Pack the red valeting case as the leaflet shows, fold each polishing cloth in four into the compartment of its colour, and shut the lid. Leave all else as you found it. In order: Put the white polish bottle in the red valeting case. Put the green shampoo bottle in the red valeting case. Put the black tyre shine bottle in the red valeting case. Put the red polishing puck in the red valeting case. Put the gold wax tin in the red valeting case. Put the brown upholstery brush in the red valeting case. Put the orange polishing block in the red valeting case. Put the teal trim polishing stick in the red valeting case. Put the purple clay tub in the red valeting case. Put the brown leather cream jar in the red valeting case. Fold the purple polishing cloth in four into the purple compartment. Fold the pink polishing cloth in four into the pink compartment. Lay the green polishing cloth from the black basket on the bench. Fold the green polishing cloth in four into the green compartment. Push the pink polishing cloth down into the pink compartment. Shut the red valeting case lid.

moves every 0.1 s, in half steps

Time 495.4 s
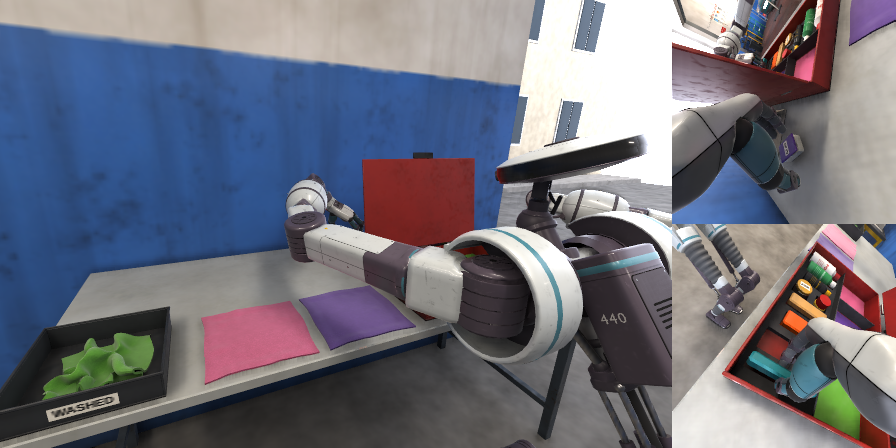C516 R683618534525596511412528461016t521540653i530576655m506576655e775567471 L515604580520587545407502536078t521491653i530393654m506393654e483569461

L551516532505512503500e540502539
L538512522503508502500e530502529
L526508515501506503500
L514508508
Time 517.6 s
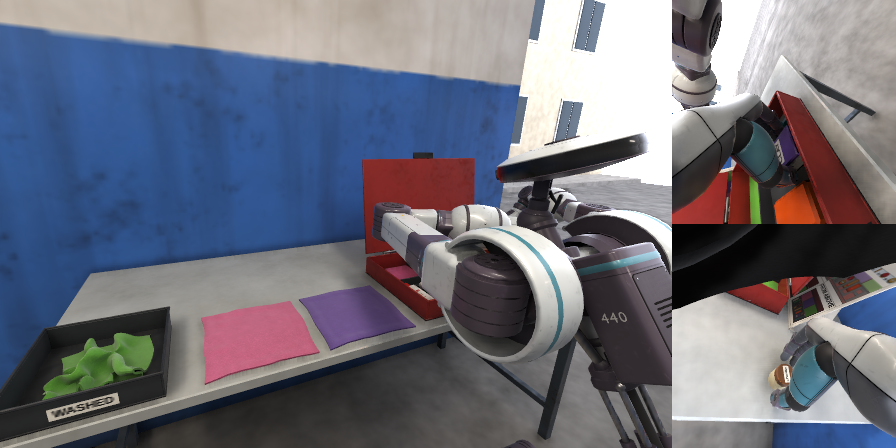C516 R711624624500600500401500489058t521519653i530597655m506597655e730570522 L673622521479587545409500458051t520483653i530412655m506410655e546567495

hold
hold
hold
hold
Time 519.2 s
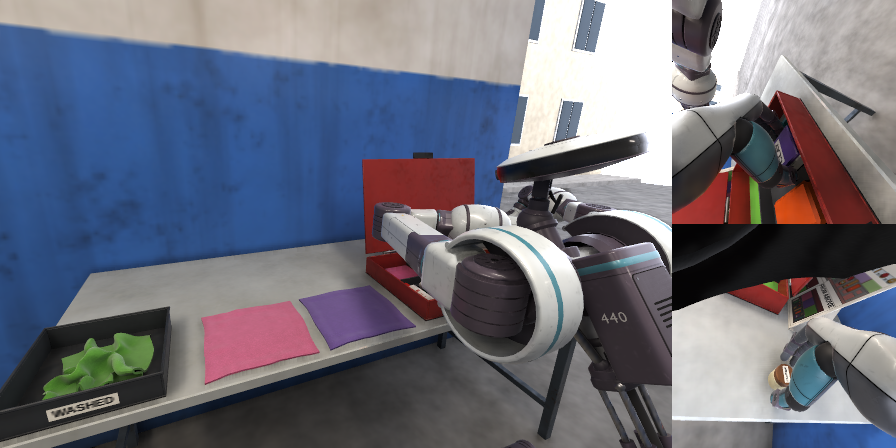C516 R711624624500600500401500489058t521519653i530597655m506597655e730569522 L673622521479587545409500458052t521483653i530412655m506410655e546567495

hold
hold
hold
hold
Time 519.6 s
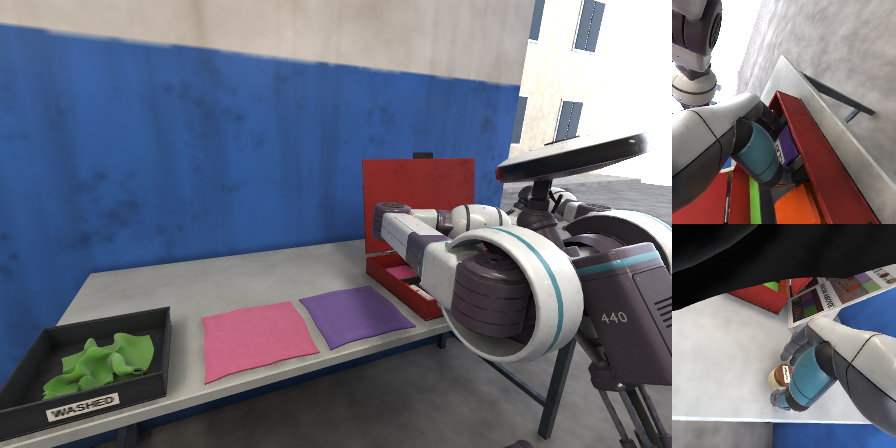C516 R711624624500600500401500489058t521519653i530597655m506597655e730569522 L673622521479587545409500458052t521483653i530412655m506410655e546567495

Lt502485498i499509498m501506498
hold
hold
hold
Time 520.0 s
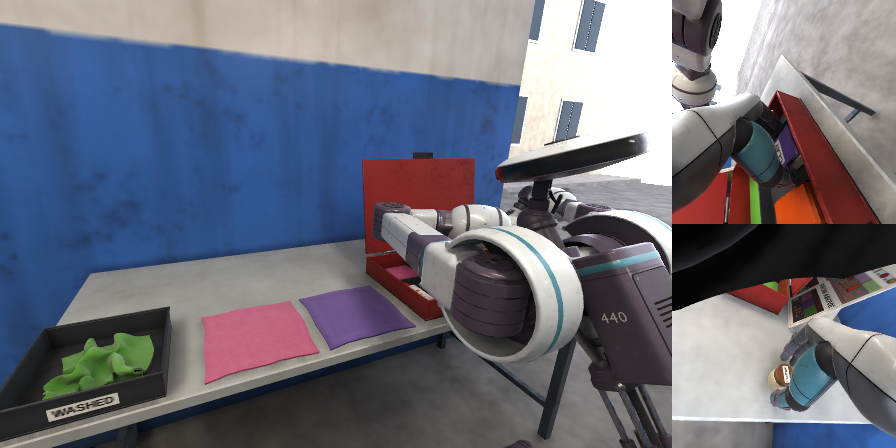C516 R711624624500600500401500489058t521519653i530597655m506597655e730569522 L673622521479587545409500458051t521483653i529412654m506411654e546567495

hold
hold
hold
hold
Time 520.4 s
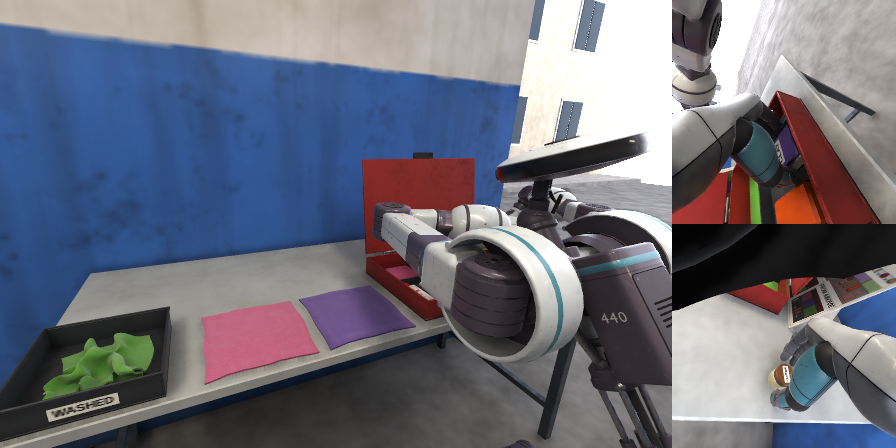C516 R711624624500600500401500489058t521519653i530597655m506597655e730569522 L673622521479587545409500458051t521483653i529412654m506411654e546567495

hold
hold
hold
hold
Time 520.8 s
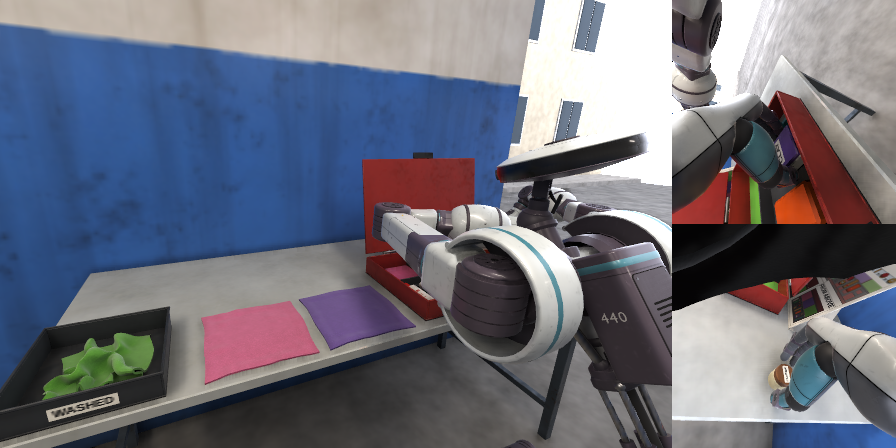C516 R711624624500600500401500489058t521519653i530597655m506597655e730569522 L673622521479587545409500458051t521483653i529412654m506411654e546567495

hold
hold
hold
hold
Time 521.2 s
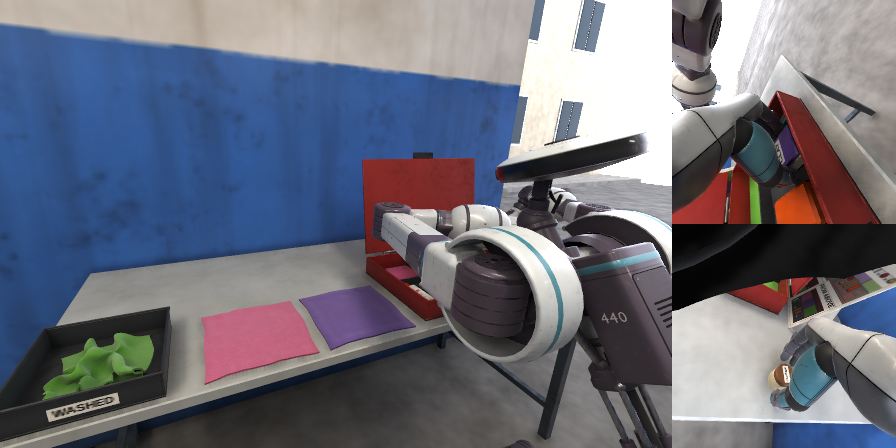C516 R711624624500600500401500489058t521519653i530597655m506597655e730569522 L673622521479587545409500458051t521483653i529412654m506411654e546567495

hold
hold
hold
hold
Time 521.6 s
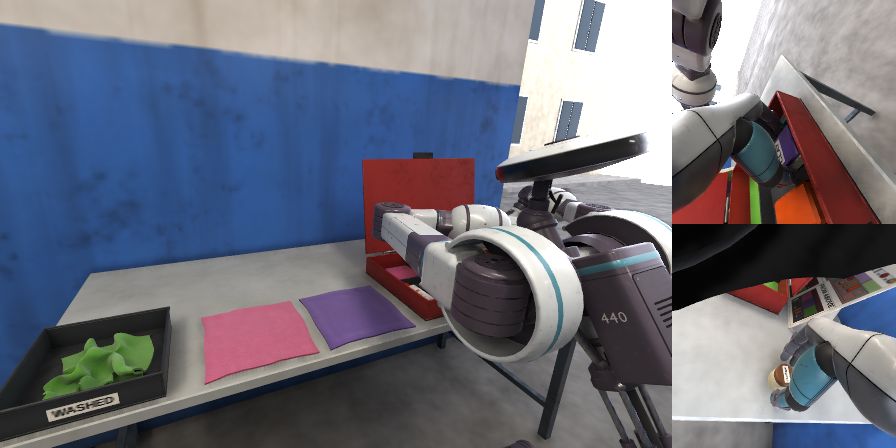C516 R711624624500600500401500489058t521519653i530597655m506597655e730569522 L673622521479587545409500458051t521483653i529412654m506411654e546567495

hold
hold
hold
hold
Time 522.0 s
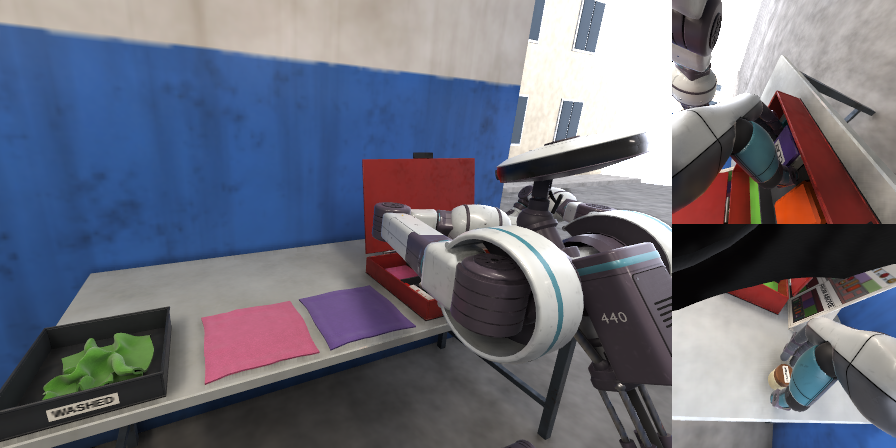C516 R711624624500600500401500489058t521519653i530597655m506597655e730569522 L673622521479587545409500458051t521483653i529412654m506411654e546567495

hold
hold
hold
hold
